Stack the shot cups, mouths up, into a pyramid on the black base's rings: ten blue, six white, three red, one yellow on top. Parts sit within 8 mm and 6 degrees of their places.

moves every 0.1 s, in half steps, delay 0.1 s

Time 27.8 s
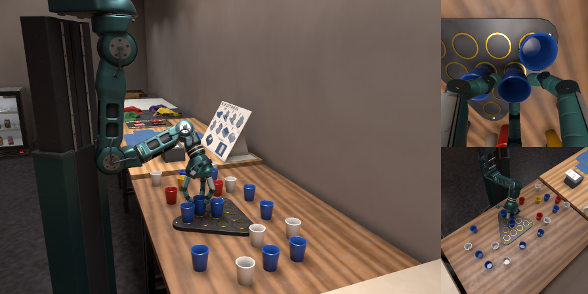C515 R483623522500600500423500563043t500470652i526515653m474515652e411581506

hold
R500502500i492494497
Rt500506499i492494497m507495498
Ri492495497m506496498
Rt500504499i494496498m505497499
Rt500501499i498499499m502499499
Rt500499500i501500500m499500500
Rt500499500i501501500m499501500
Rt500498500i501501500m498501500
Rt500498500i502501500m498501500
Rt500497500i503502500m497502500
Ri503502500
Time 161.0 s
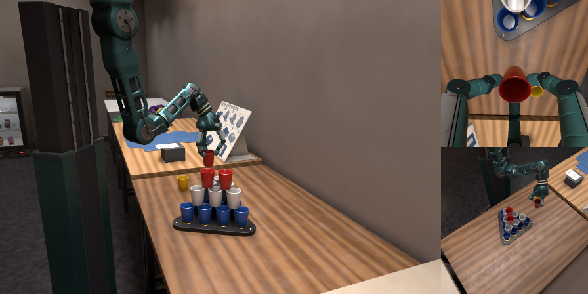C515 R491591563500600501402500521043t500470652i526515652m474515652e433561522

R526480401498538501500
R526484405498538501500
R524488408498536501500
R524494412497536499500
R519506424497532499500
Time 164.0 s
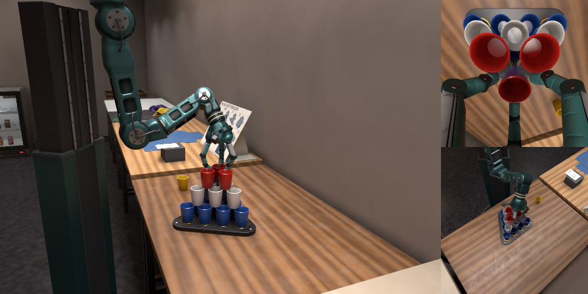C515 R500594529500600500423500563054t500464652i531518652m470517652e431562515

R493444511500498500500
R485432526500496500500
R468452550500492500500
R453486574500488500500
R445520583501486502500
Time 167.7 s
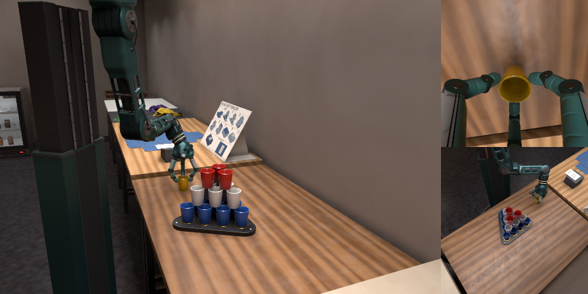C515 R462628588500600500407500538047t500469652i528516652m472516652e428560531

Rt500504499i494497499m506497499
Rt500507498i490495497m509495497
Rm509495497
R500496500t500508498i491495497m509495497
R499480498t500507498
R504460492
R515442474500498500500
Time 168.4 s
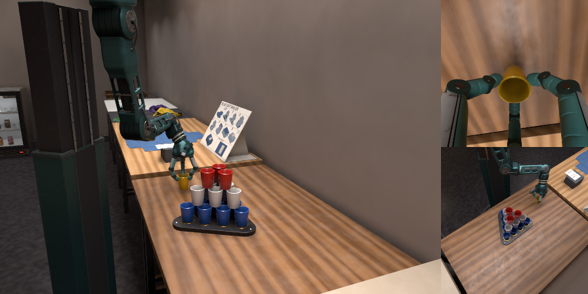C515 R462624587500600500407500538044t500470652i526515652m474515652e428560530

R526430451500494500500
R535424434500494500500
R540426424500494500500
R541428421
R543430420
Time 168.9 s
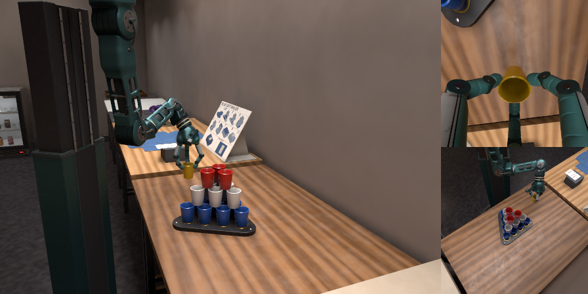C515 R470605571500600501406499533044t500470652i526515652m474515652e426562519

R543432420
R543434420
R543434420
R543434420
R545436418497502499500
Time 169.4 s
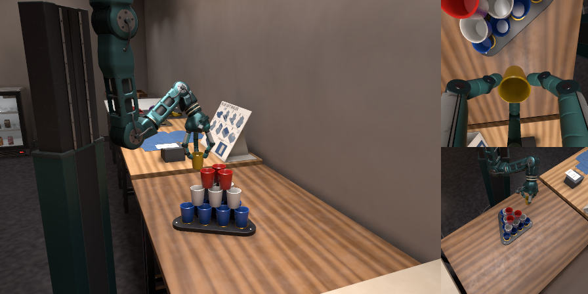C515 R481588551500600501406499533043t500470652i526515652m474515652e426563514

R545438418
R546442417498502501500
R548446415498502501500
R549456412
R546472415
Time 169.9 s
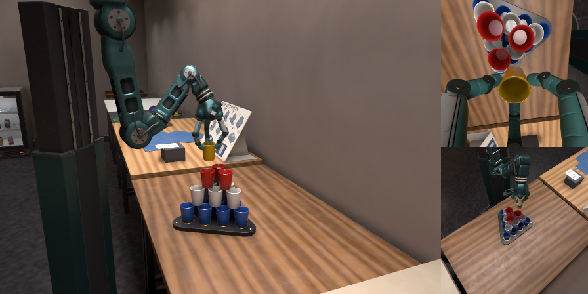C515 R493574529500600501406499535043t500470652i526515652m474515652e434562516

R534500436
R519524462
R506524485
R501510497
hold
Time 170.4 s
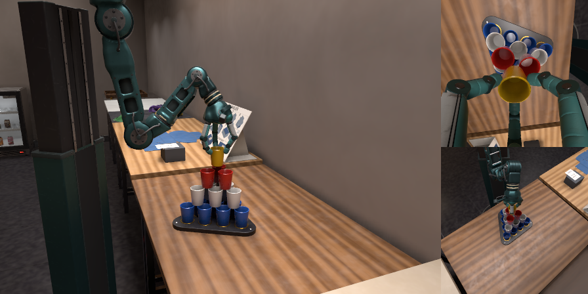C515 R498576520500600500406500535043t500470652i526515652m474515652e434562514

hold
R502512499
R502524499
R500524500
R498514501
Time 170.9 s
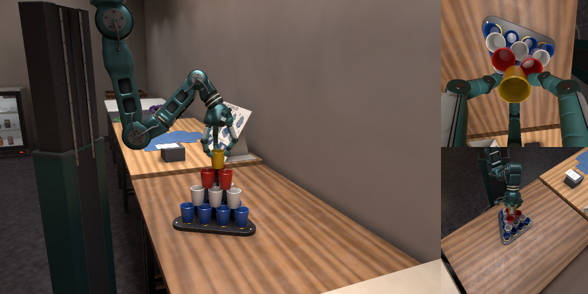C515 R499579520499600500406500535043t500470652i526515652m474515652e432562513

hold
R500502500
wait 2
Rt500505499i493496498m506496498
Rt500502499i498499499m502499499
Rt500499500i501500500m499500500
Rt500499500i501501500m499501500
Rt500498500i502501500m499501500
Rt500497500i502501500m498501500
Rt500494500i505503500m495503500
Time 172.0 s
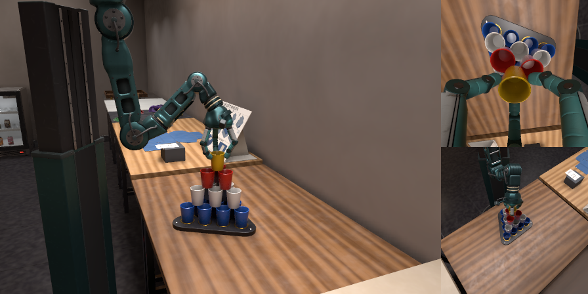C515 R498580520500600500406500535049t500467652i529517652m472516652e431562513

hold
hold
hold
Rt500499500
R500496500
R500490500
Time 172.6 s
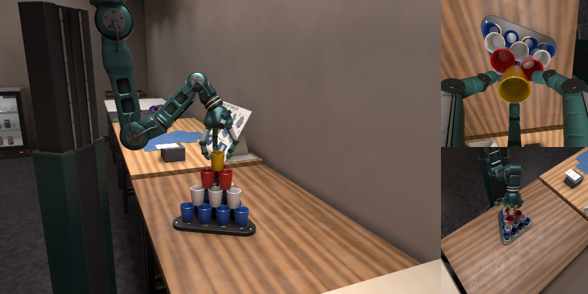C515 R498580520500600500406500535059t500462652i533519652m467519652e431562513

R500478500
R499466498
R503444491500502500500
R506430479500508500500
R510444453500520500500
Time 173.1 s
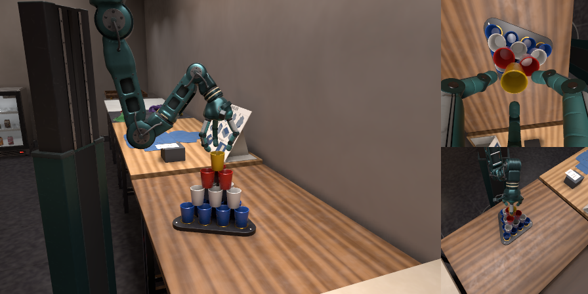C515 R499569518500600500407500537059t500462652i533519652m467519652e440561515

R512474427500530500500
R507494411501534502500
R500502410501534502500
R490506411498536501500
R480508414497536499500
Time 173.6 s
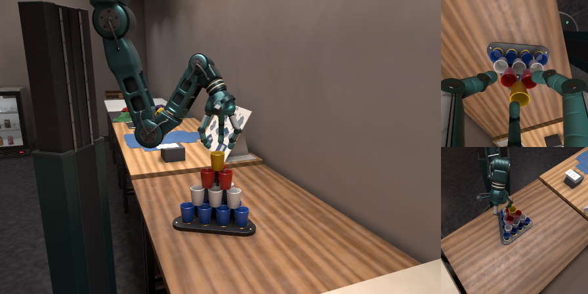C515 R500566497500600501422499562059t500462652i533519652m467519652e445560510

R467512420498534501500
R458514423498534501500
R447514429498536501500
R440516433498536501500
R434518442498534501500
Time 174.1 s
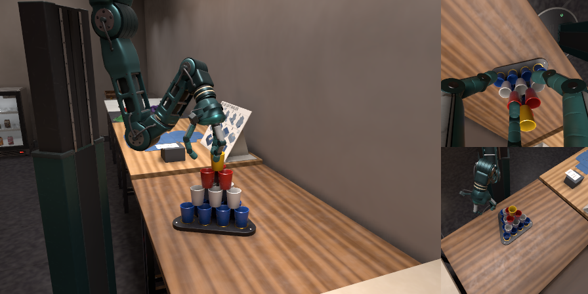C515 R488569478500600501445499583059t500462652i533519652m467519652e437561506

R434518452498532501500
R446518465498526501500
R463518478498518501500
R480512490
hold
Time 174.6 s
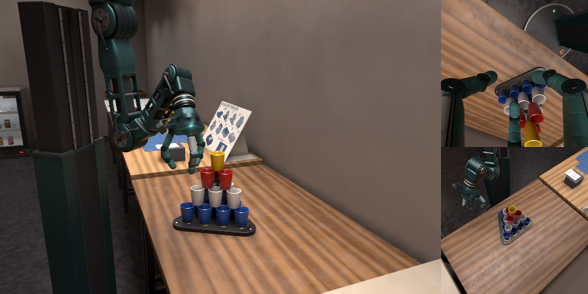C515 R476574469500600500462500593059t500462652i533519652m467519652e428562508

R500500500500500500500
hold
hold
hold
hold
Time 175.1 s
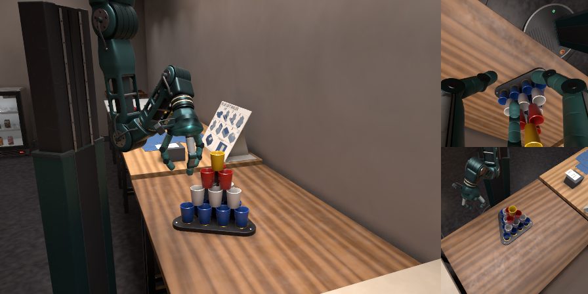C515 R476574469500600500462500593059t500462652i533519652m467519652e428562508

hold
hold
hold
hold
hold
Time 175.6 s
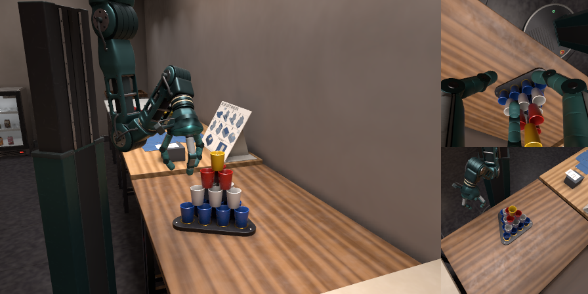C515 R476574469500600500462500593059t500462652i533519652m467519652e428562508

done
